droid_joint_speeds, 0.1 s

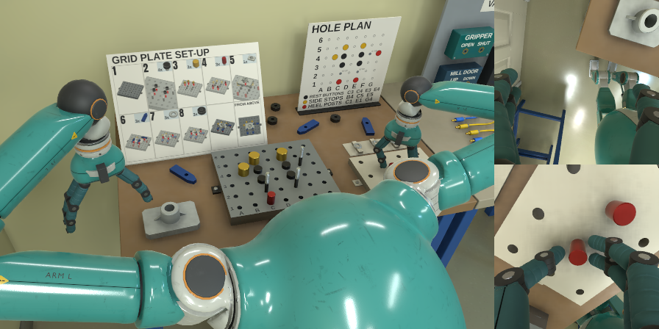R joints 106 133 -82 135 -74 80 -6, 293 -437 40, -1 0 -100, -86 -50 1, 26, tips 0 -22 146, 12 21 147, -12 22 147. L joints 143 104 -80 128 -56 104 -32, 339 298 189, 0 1 -100, 0 -100 -1, 126, tips 0 75 145, 12 -74 147, -12 -74 147. Torso joints 380. Base. Camera -269 360 787, 65 -39 -65, -49 -87 3

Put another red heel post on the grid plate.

[0.00, 0.00, 0.00, 0.00, 0.00, 0.00, 0.00, 0.87, 0.000, 0.033, 0.000, 0.000, -0.028, -0.009, 0.000, -0.024, 0.000, 0.00, 0.00, 0.00, 0.00, 0.00, 0.00, 0.00, 0.00, 0.000, 0.000, 0.000, 0.000, 0.000, 0.000, 0.000, 0.000, 0.000, 0.000, 0.000, 0.000, 0.00]
